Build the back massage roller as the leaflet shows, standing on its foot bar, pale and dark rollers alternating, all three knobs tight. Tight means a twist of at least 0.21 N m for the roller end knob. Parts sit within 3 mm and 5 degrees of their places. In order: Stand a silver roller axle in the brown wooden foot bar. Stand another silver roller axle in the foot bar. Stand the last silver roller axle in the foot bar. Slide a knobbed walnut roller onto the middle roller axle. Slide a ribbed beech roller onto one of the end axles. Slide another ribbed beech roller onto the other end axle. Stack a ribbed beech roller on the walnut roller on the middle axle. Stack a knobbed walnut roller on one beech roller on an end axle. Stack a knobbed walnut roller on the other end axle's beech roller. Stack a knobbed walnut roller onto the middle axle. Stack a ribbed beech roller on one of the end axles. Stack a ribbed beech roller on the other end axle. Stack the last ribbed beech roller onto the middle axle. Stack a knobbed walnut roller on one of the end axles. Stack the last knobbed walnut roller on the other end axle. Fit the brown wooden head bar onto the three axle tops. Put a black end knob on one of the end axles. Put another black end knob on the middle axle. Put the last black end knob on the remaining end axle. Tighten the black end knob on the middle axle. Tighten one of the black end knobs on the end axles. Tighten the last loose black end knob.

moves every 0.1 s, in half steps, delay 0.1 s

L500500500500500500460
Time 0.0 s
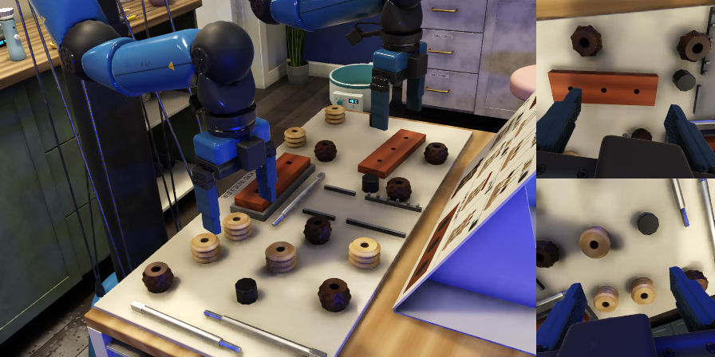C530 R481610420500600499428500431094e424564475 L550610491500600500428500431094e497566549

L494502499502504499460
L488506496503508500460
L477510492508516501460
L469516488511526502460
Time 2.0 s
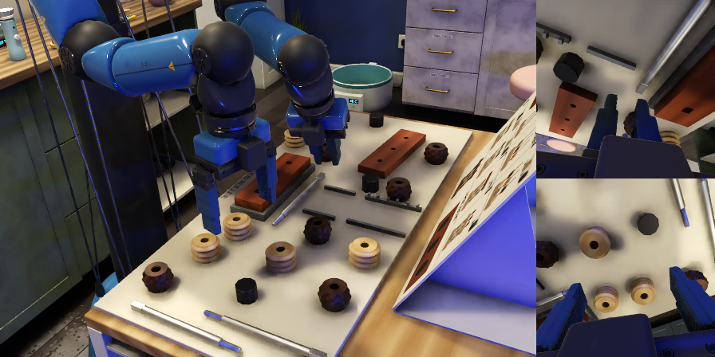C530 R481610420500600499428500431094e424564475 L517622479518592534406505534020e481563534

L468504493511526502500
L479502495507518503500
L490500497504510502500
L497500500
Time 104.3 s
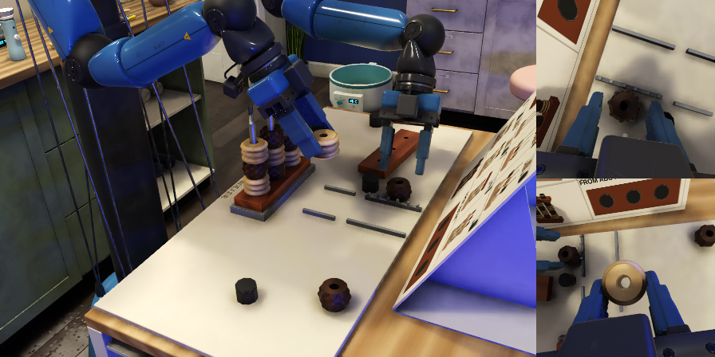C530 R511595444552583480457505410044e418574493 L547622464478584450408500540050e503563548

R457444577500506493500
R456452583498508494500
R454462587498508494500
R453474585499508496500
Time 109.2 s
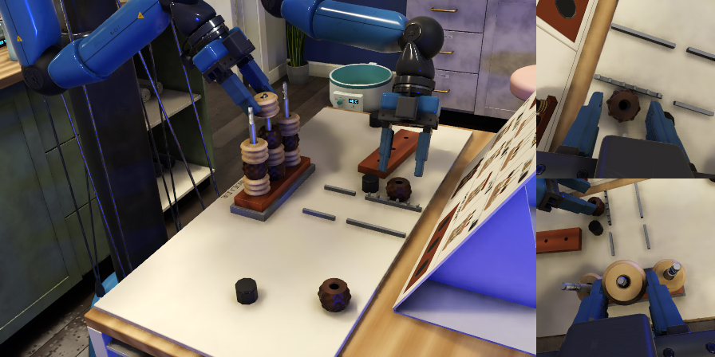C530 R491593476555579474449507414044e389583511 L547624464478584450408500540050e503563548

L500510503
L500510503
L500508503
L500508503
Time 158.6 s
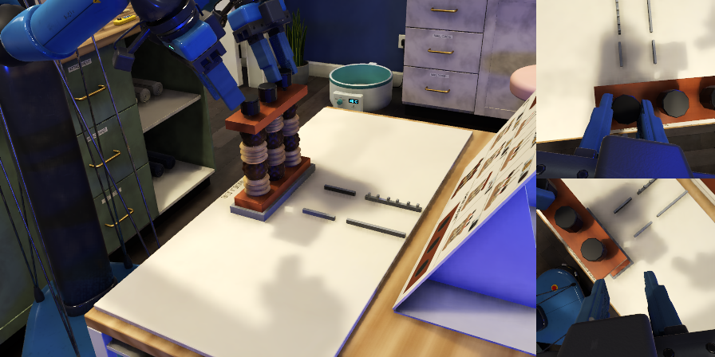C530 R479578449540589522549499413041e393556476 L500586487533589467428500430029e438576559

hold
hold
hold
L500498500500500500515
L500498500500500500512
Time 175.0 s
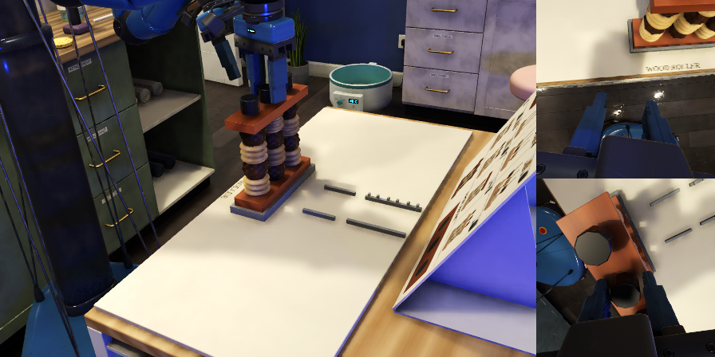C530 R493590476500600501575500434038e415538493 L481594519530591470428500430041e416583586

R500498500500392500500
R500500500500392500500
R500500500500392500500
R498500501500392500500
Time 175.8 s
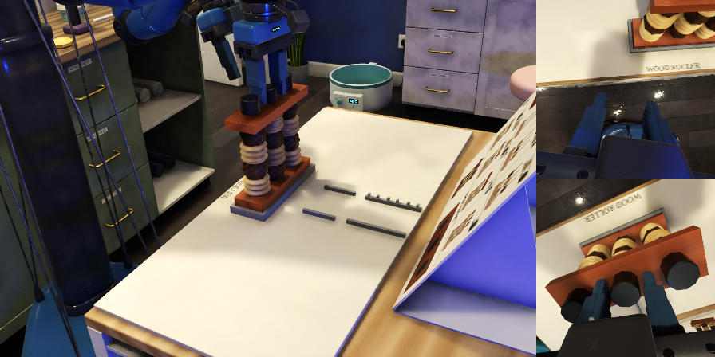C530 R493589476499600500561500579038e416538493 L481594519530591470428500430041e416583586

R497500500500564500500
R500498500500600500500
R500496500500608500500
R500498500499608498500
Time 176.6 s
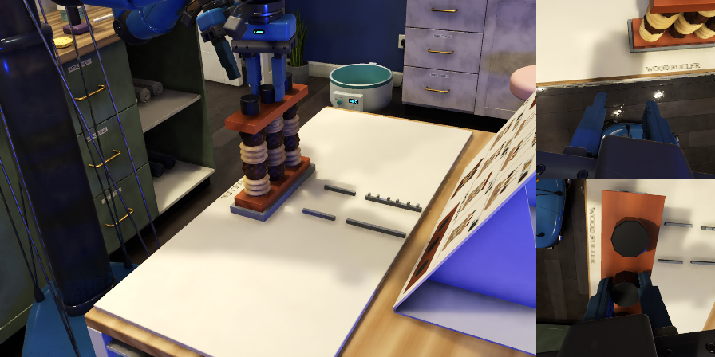C530 R493590476500600501593500463030e415538493 L481594519530591470428500430041e416583586

R500496500499606498500
R500496500499606498500
R502498499499608498500
R503498500500608500500
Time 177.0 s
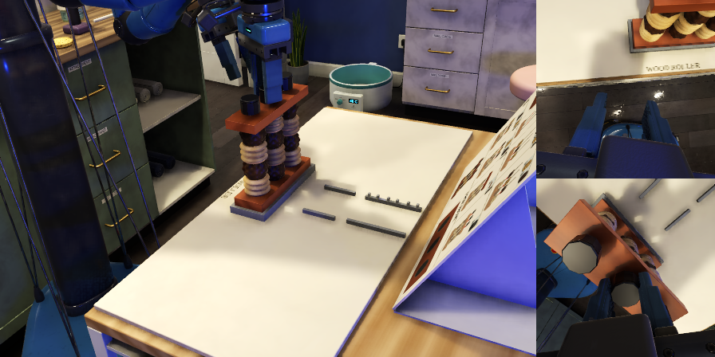C530 R493590475500600500536500407030e415538493 L481594519530591470428500430041e416583586

R501498502500608500500
R500498500499608498500
R498498501499608498500
R498498501500608500500
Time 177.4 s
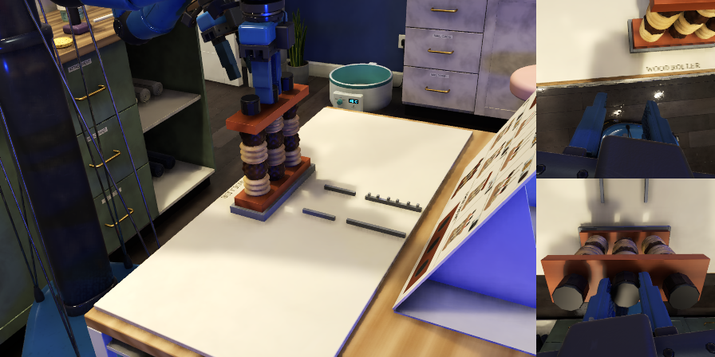C530 R493590475500600499455500411030e415538493 L481594519529591470428500430041e416583586

R500498500500608500500
R500498500500608500500
R500498500500606500500
R498498501500608500500
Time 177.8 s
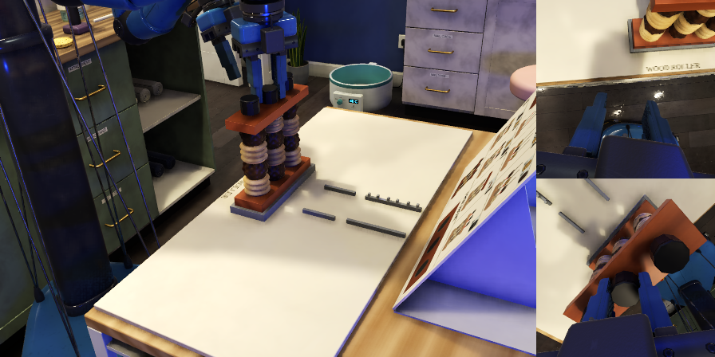C530 R493590475499600499404499473030e415538493 L481594519530591470428500430041e416583586

R498498501499608498500
R500498500499608498500
R500500500500608500500
R502500499499608498500
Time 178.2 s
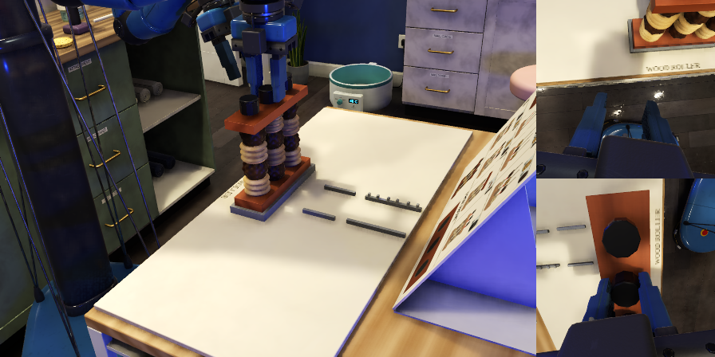C530 R492590475499600499410499543030e415538493 L481594519530591470428500430041e416583586

R502500499499608498514
R502500499499608498508
R499500498499600498500
R499500498499562498500
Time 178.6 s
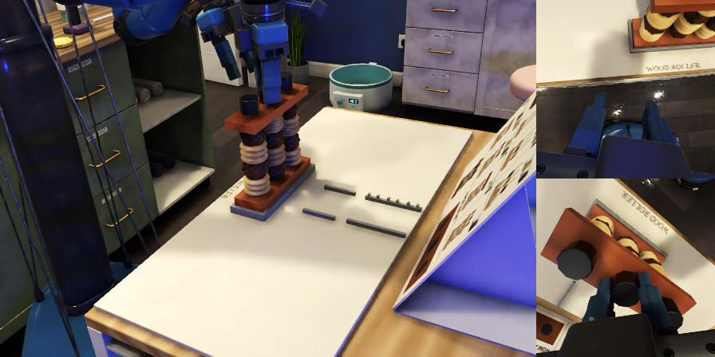C530 R493590476499600500471499596030e416538493 L481594519530591470428500430041e416583586

hold
R500500500500502500500
hold
hold
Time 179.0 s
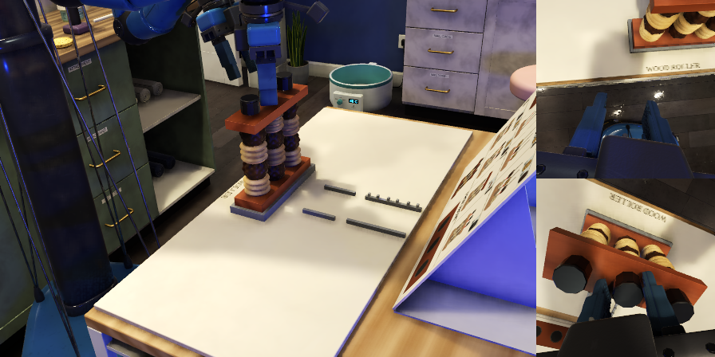C530 R493590475499600500498499600038e415538493 L481594519530591470428500430041e416583586

hold
R500498500500454500500
R500498500500408500500
R498498501500394500500
R498500501500392500500
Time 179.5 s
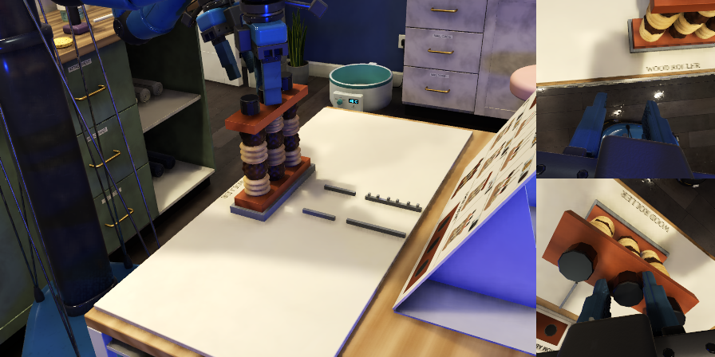C530 R493590475499600500464500593038e415538493 L481594519530591470428500430041e416583586

R498500501500392500500
R501500502500394500500
R501500502500394500500
R500498500500392500500
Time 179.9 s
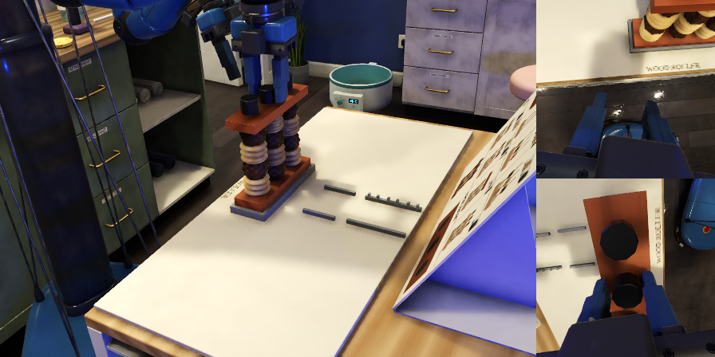C530 R493590475499600499407500537038e415538493 L481594519530591470428500430041e416583586

R499500498500392500500
R500500500500394500500
R500498500500394500500
R500498500500392500500
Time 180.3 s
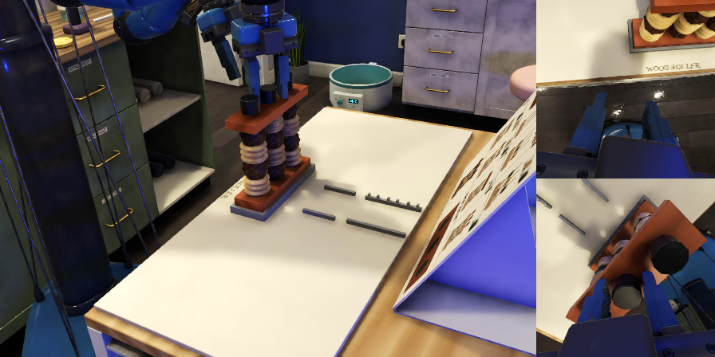C530 R493590475500600499410500457038e415538493 L481594519530591470428500430041e416583586

R500500500501392502500
R500500500501392502500
R500498500500392500500
R498498501500394500500
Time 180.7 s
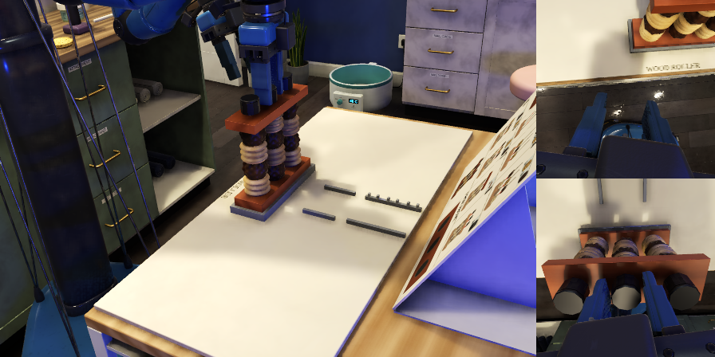C530 R493590475500600500471500404038e416537493 L481594519530591470428500430041e416583586

R498500501500392500500
R498498501500392500500
R498498501500392500500
R498498501500392500500
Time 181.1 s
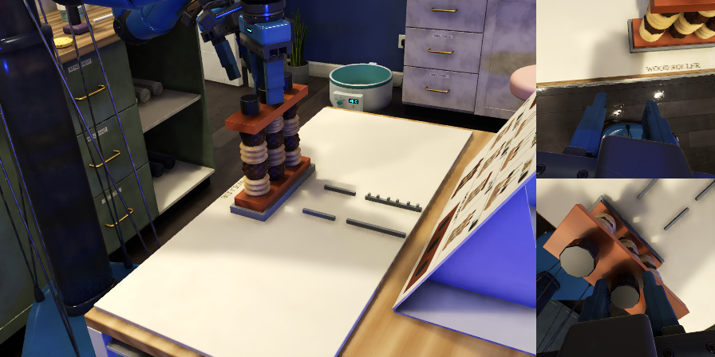C530 R493590475500600500542500409038e415538493 L481594519530591470428500430041e416583586

R498500501500394500500
R500500500500394500500
R500500500500392500500
R500500500500392500500
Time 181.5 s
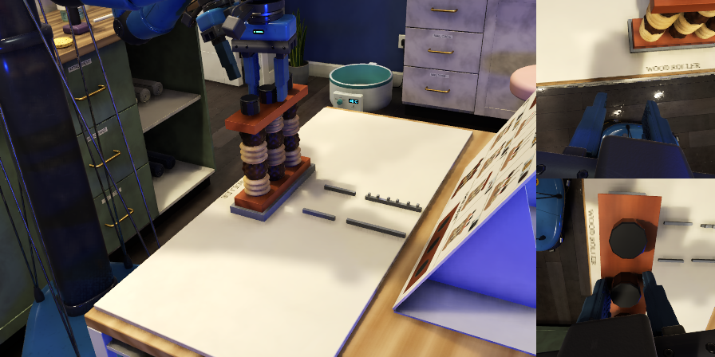C530 R493590476500600500598500479038e415538493 L481594519530591470428500430041e416583586

R500500500500392500500
R500498500502392499489
R500498500502394499500
R499500498500408500500
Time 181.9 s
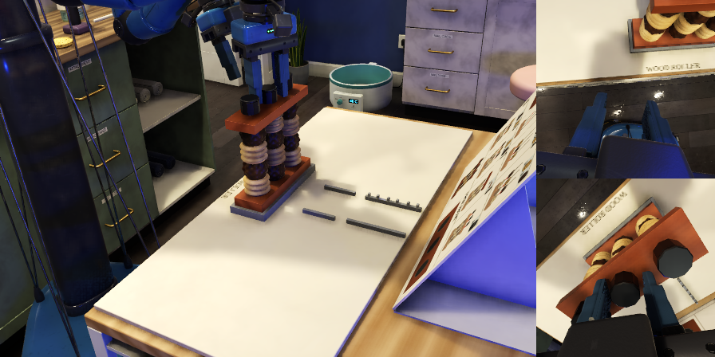C530 R493590476500600501581500558038e415538493 L481594519530591470428500430041e416583586

R500500500500484500500
R500498500500566500500
R500500500500602500500
R501500502500608500500
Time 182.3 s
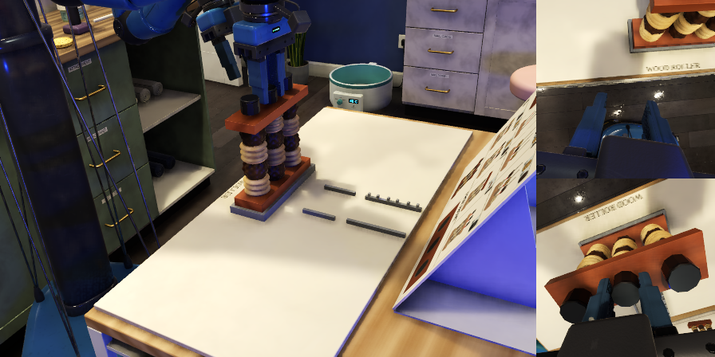C530 R493590476499600501566500575030e415538493 L481594519530591470428500430041e416583586

R501500502500608500496
R500500500500608500500
R500500500500608500500
R500500500499606498500
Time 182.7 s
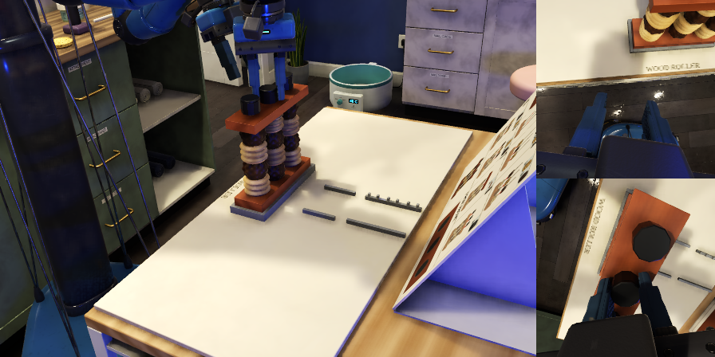C530 R493590476500600501600500492030e415538493 L481594519530591470428500430041e416583586

R500500500499606498500
R502500499499608498500
R502500499500608500500
R502500499500608500500
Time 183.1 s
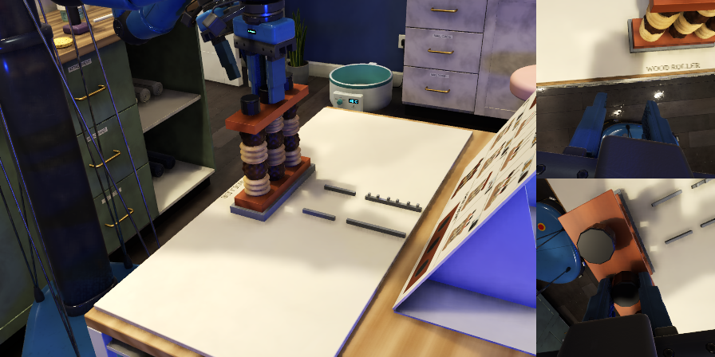C530 R493590476500600500562500422030e415538493 L481594519530591470428500430041e416583586

R502500499499608498500
R500500500499608498500
R500500500499606498500
R500500500500608500500
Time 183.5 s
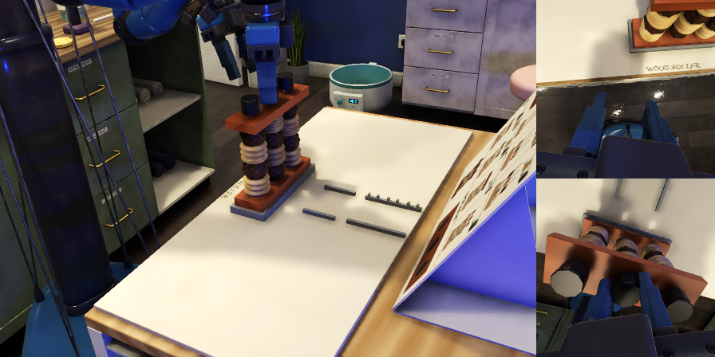C530 R493590475500600500484500401030e415538493 L481594519530591470428500430041e416583586

R500500500500608500500
R499500498500608500500
R500500500500608500500
R500500500500606500500
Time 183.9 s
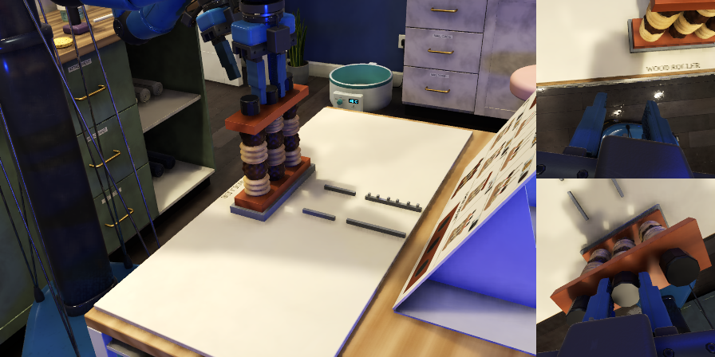C530 R493590475500600499417499445030e415538493 L481594519530591470428500430041e416583586

R500500500500606500500
R500498500500608500500
R502498499499608498500
R502498499499608498500
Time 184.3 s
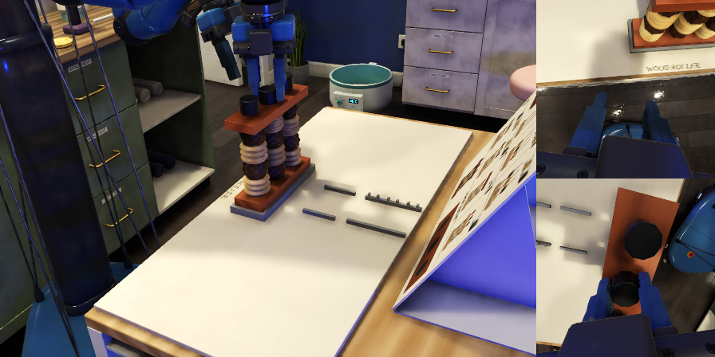C530 R493590475499600500403499524030e415538493 L481594519530591470428500430041e416583586

R502498499499608498500
R502500499499608498515
R500498500499608498508
R500498500499600498500
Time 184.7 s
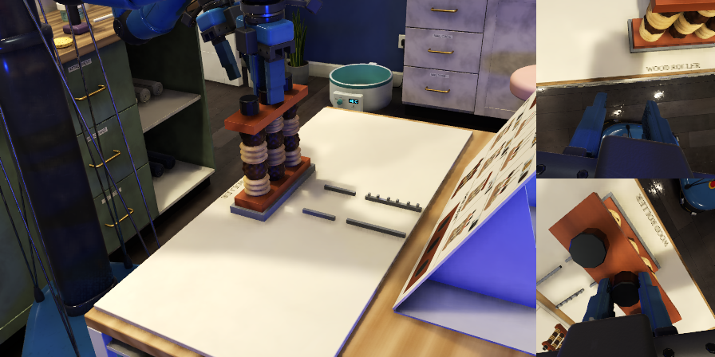C530 R493590475498600500443499582030e416537493 L481594519530591470428500430041e416583586

R501500502499562498500
hold
hold
hold
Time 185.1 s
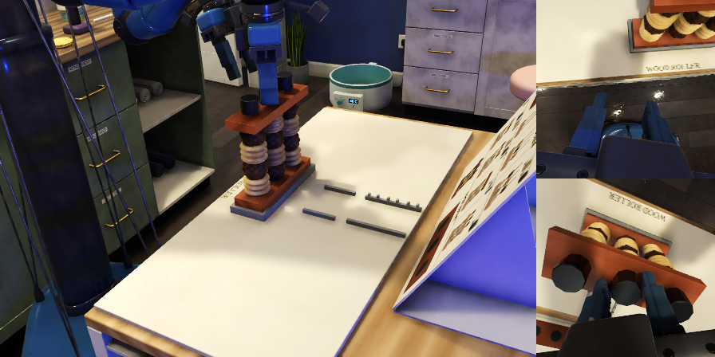C530 R493590476499600500498500600038e415538493 L481594519530591470428500430041e416583586

hold
hold
R497500500500454500500
R497500500500408500500
R500500500500394500500
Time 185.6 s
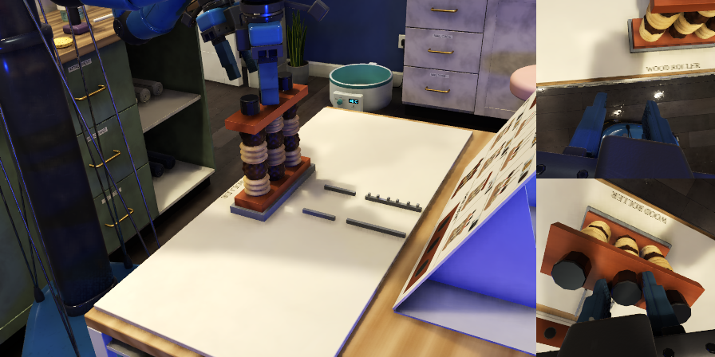C530 R493590476500600500484500599038e415538493 L481594519530591470428500430041e416583586

R500498500500394500500
R500498500500392500500
R500500500500392500500
R500500500500392500500
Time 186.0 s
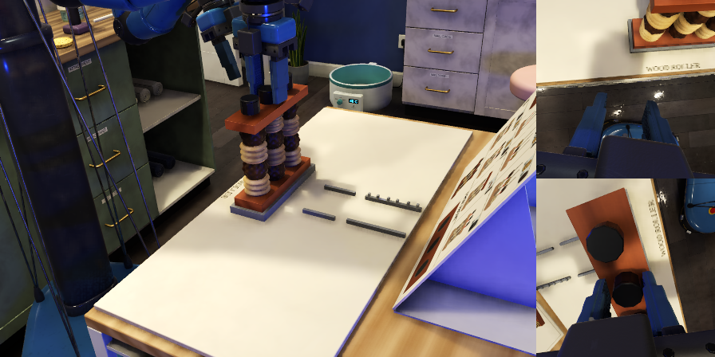C530 R493590475500600500423500564038e415538493 L481594519530591470428500430041e416583586

R498500501500392500500
R497500500500392500500
R499500498500392500500
R500498500500394500500
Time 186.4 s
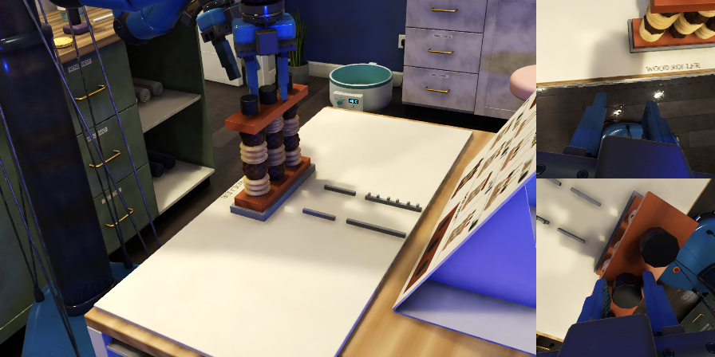C530 R493590475500600499403500475038e415539493 L481594519530591470428500430041e416583586

R500498500500394500500
R500500500500392500500
R500500500500392500500
R500498500500392500500
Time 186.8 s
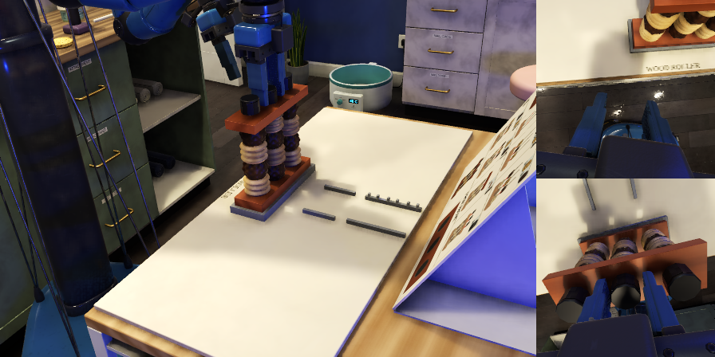C530 R493590475501600500452500412038e415538493 L481594519530591470428500430041e416583586

R500498500500392500500
R500500500500392500500
R500500503500392500500
R500500503500392500500
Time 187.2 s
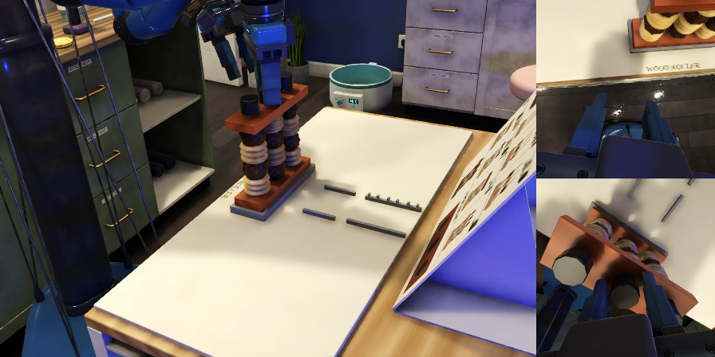C530 R493590475501600500523500403038e415538493 L481594519530591470428500430041e416583586

R500500503500394500500
R500500500500392500500
R500498500500392500490
R500498500500392500500
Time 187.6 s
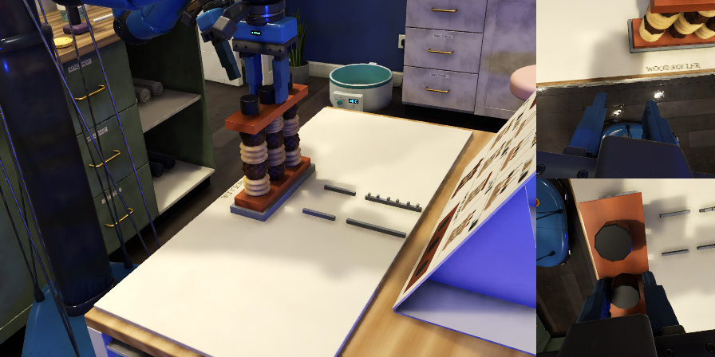C530 R493590476500600501592500460038e415538493 L481594519530591470428500430041e416583586

R500500500499408498500
R498500501499484498500
R498500501500564500500
R499500498500600500500
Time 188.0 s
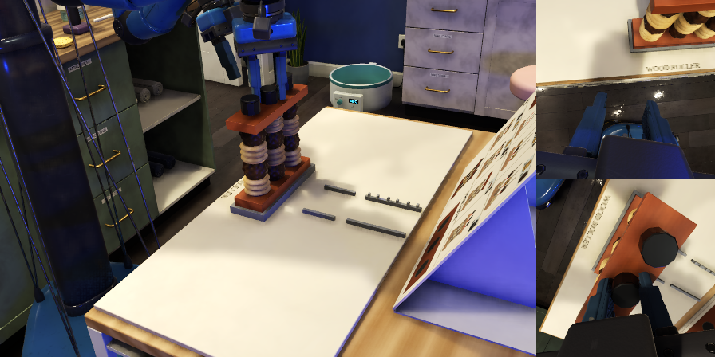C530 R493590476500600501599500517031e415538493 L481594519530591470428500430041e416583586

R499500498500606500500
R499500498500606500500
R500500500500606500500
R500498500500606500500
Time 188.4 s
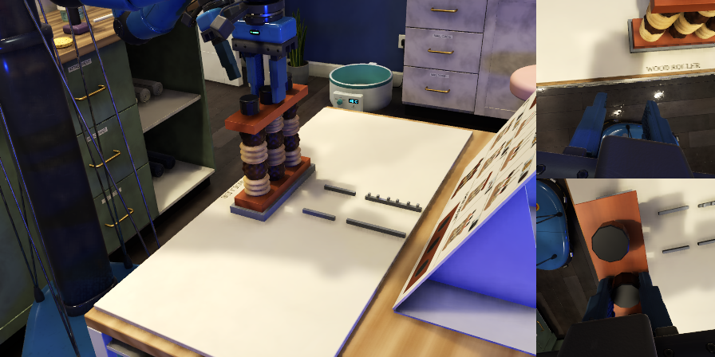C530 R493590476500600500585500447030e415538493 L481594519530591470428500430041e416583586

R500498500500606500500
R500498500500606500500
R500498500500608500500
R500500500500606500500
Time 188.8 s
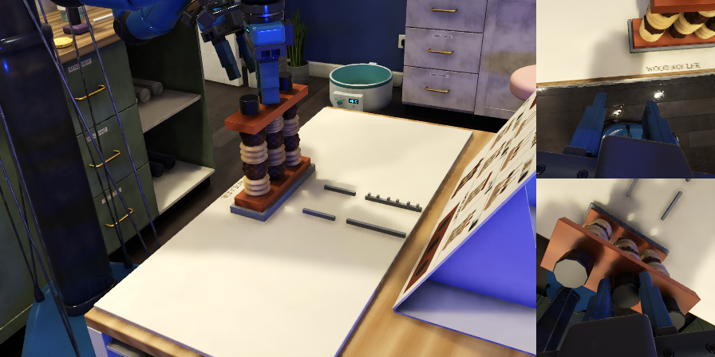C530 R493590475500600500509500400030e415538493 L481594519530591470428500430041e416583586

R500500500500606500500
R500498500500606500500
R500498500500606500500
R500498500499606498500
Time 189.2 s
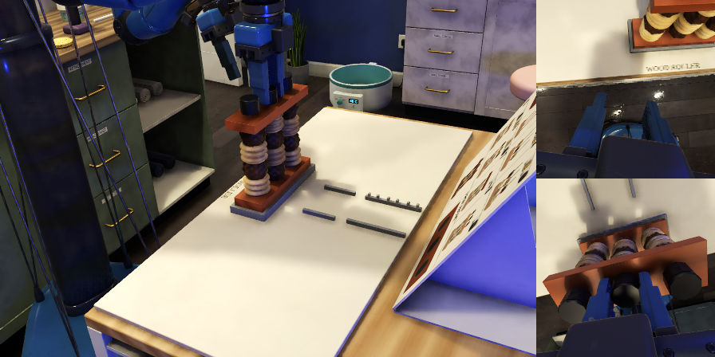C530 R493590475500600499434499425030e415538493 L481594519530591470428500430041e416583586

R498498501499606498500
R498498501500606500500
R500498500500606500500
R500500500500606500500
